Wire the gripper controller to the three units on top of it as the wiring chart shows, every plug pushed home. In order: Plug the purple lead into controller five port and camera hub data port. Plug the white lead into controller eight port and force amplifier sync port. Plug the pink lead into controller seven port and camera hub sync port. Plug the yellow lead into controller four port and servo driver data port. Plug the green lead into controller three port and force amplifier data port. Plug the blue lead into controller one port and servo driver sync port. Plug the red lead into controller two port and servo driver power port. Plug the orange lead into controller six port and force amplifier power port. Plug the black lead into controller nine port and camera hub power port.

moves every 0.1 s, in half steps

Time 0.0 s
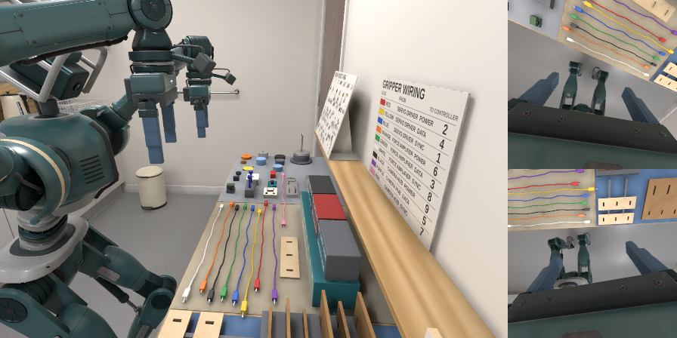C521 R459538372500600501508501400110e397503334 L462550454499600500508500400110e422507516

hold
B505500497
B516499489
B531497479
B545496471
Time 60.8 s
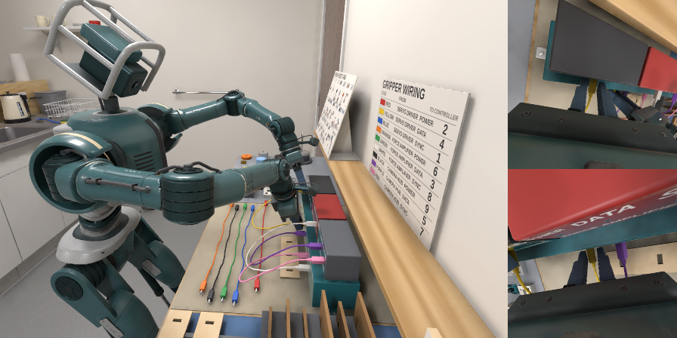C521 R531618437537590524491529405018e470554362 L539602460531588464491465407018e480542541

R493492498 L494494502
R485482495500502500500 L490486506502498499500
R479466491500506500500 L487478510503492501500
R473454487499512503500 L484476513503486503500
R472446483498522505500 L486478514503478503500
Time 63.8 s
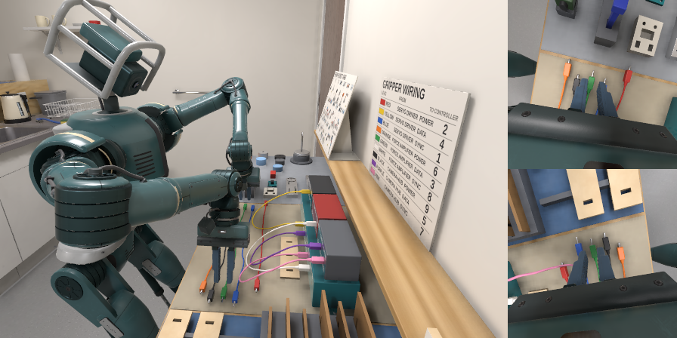C521 R480617379496594466401500510018e446545334 L489617482503592539600500493018e481529525

R500500500
hold
hold
hold
R500508500 L500508500
R501516502 L500516500
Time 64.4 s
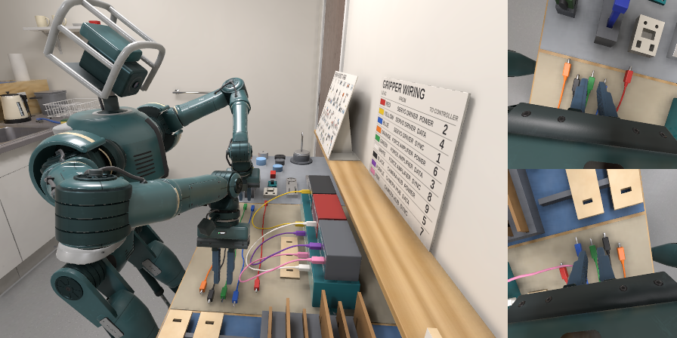C521 R480618379496594466401500510018e446546334 L490618482503592539600500493018e482530525

R501524502 L500524500
R502528499 L500530500
R500528500 L500530500
R500524500 L500524500
R500518500e507500506 L500516500
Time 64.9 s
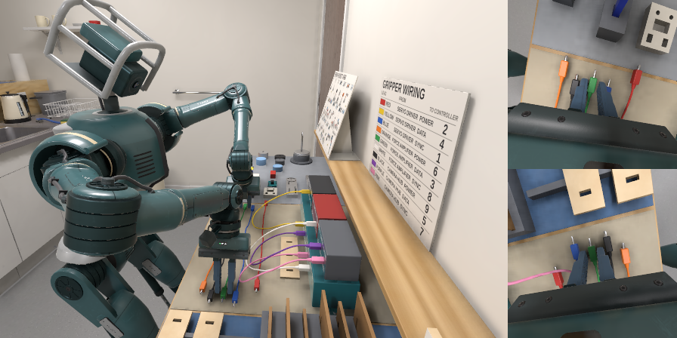C521 R480625379496594466401500510018e448549335 L489625482503592539600500493018e483534523

R500512500e503498503 L502510499
L502506499
R500502500
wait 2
R500502500500500500482 L500502500500500500482
R500500500 L500500500
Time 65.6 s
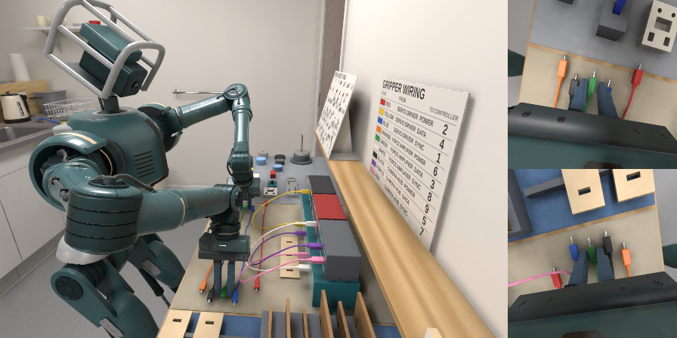C521 R480626379496594466401500510012e448548335 L490626482503592539600500493014e484535523

hold
L500500500
hold
hold
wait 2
R501490502500498500500 L499490498
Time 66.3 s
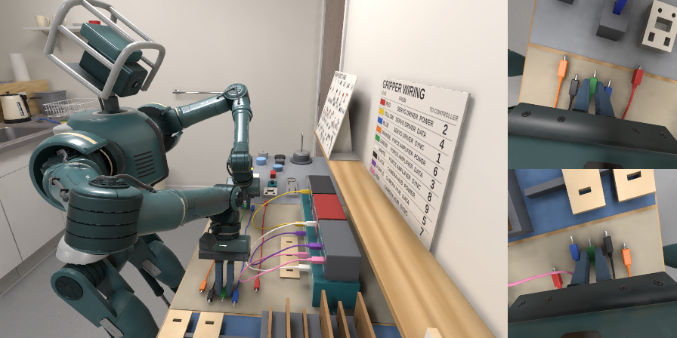C521 R480626379497594466401500510011e448548335 L490626482503592539600500493011e484534523

R501478504500496500500 L499478496500504500500
R500464506501490497500 L500462494497512499500
R499452509503482497500 L500452489497518497500
R501450514505474496500 L499450487496526495500e483464507
R505454519504468494500 L502454484496532495500e483466507
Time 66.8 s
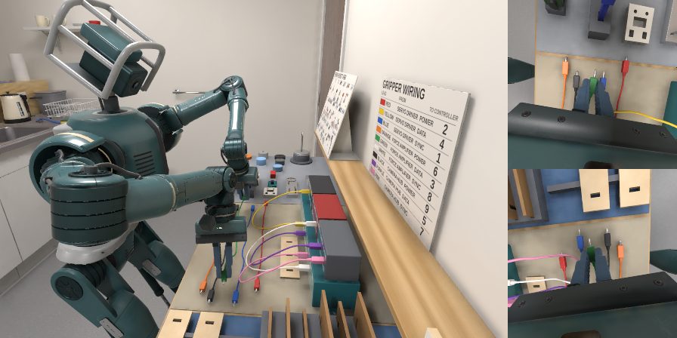C521 R481615382505595469400503493011e445544334 L490614479512593535597497476011e481528525

R516462524503464492500 L511462483494536496500e487476510
R526470528506464493500 L521470481494536496500
R535478534506464493500 L531478479494536496500
R539484534506464493500 L534484478494536496500
R542484537506464493500 L536484477495536493500
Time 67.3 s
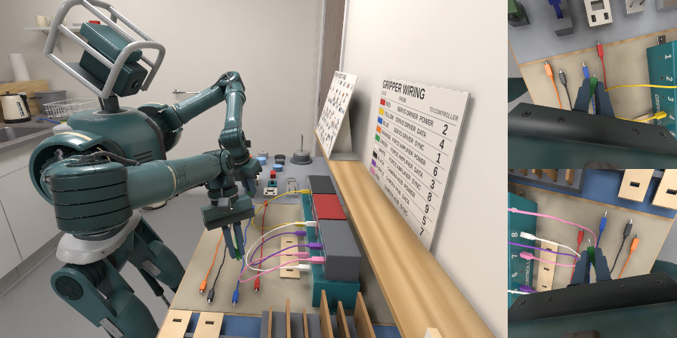C521 R489607391520595478409510460011e446541335 L497607473526594523583491445011e478524528

R542484537506464493500 L536484475495536493500
R542484537507464491500 L536484475493536494500
R542484537507464491500e508492510 L534484478493536494500
R542484537506464493500 L534484478494536496500
R542484537506464493500 L534484476494536496500
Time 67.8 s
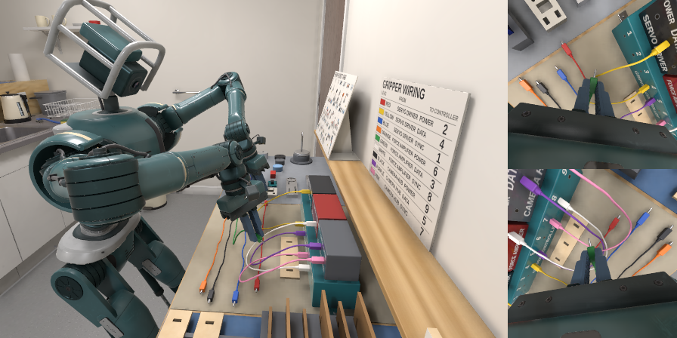C521 R501603401532595493429519432011e449540338 L506603467536593507558484420011e477525532

R540484538505466492500 L534484476493536494500
R539484539505466492500 L534484476493536494500
R540482538506464493500 L534484478494536496500
R540482536506464493500 L532484477496536495500e496504512
R539484539508464493500 L532482477493538494500e496504512
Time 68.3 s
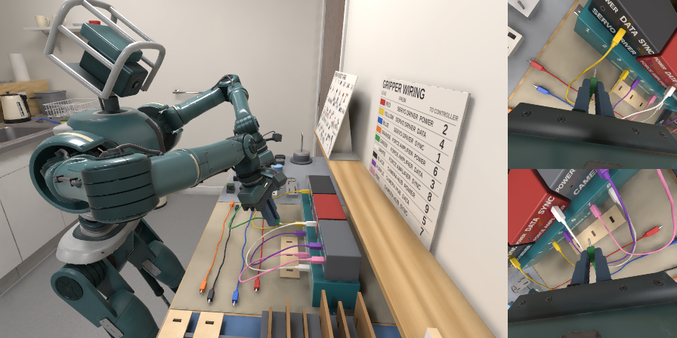C521 R512599412537592510457527414011e452541341 L516599460539591489526477406011e477527536

R539484539507464491500 L532482477493536494500e499510513
R540482538505464492500 L532484477493536494500
R538484537506466493500 L530488478494534496500
R534492532504472494500 L527504481496530495500
R532500526504478494500 L523524482497524497500
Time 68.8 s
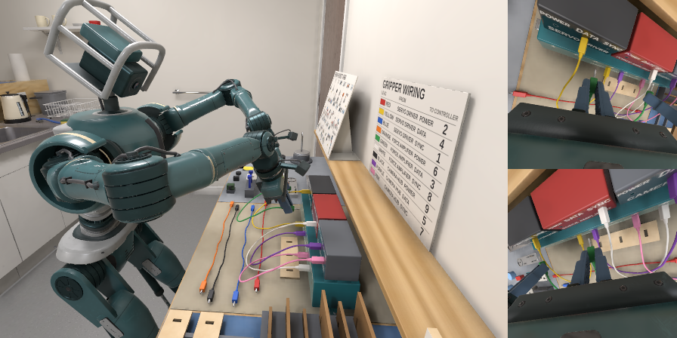C521 R522595422537589526487533407011e457543345 L524597454537588472495471404011e478531539

R529512519503488497500 L516548485497514499500
R524522512502494499500 L508568488
R521524509 L505572485
R519524505 L502566482
R515518505 L499550486
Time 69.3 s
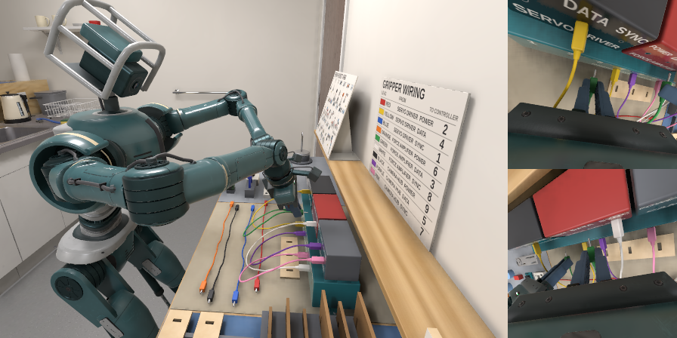C521 R528601425537588529491534407011e461547349 L526614450536588470491471405011e482540534

R510512503 L498532490
L500514496
hold
L500500500
hold
R502500499 L500500500
